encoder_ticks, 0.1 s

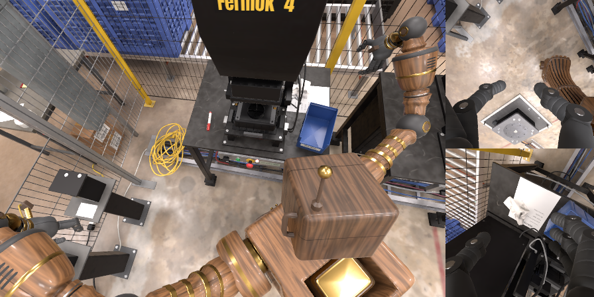R joints 41 88 76 -99 105 3, 444 -720 376, 41 -5 -91, -86 32 -40, 85, tips 0 -52 145, 23 50 147, 0 50 147, -23 50 147. L joints -6 139 60 -43 106 -110, 425 602 518, 0 0 -100, 0 -100 0, 39, tips 0 30 145, 23 -103 129, 0 -27 147, -23 -103 129. Torso joints 775. Camera 102 169 1161, 40 -14 -90, -54 -83 -11
2510,3053,2913,926,3241,2085,85,0,-52,145,23,50,147,0,50,147,-23,50,147,1979,3629,2731,1560,3259,797,39,0,30,145,23,-103,129,0,-27,147,-23,-103,129,775

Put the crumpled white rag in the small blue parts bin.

2523,2981,2883,841,3235,1960,85,0,-52,145,23,51,147,0,51,147,-23,51,147,1982,3628,2732,1559,3260,797,40,0,29,144,23,-103,129,0,-28,147,-23,-103,129,774
